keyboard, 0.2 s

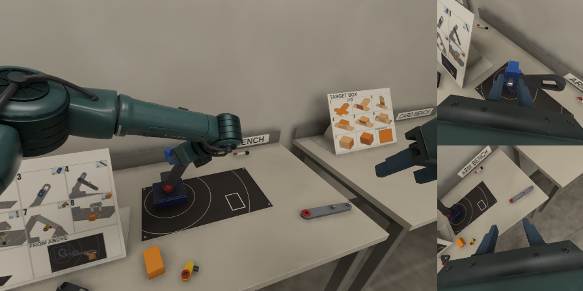R 299 202 261, -3 82 57, 99 11 -11, 53. L -116 312 470, -63 62 47, 62 3 78, 27. Base. Head 0 30. Camera 545, 0 50 87, 100 0 0

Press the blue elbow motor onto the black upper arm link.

L> d12 f2 s2 k3 e6 j4 x27
